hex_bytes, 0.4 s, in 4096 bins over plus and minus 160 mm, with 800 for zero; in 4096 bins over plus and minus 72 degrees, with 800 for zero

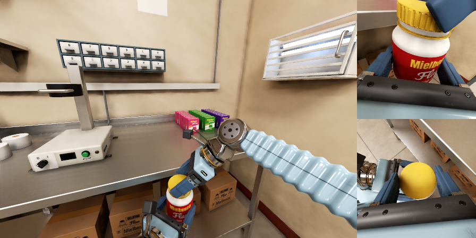R 1 289 304, -65 75 12, 19 0 98, 71. L 2 377 301, 47 18 86, 88 1 -48, 85. Camera 1205, 0 27 96, 100 0 0

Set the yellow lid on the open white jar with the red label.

8037FA8058047F6803137800800800800800800344
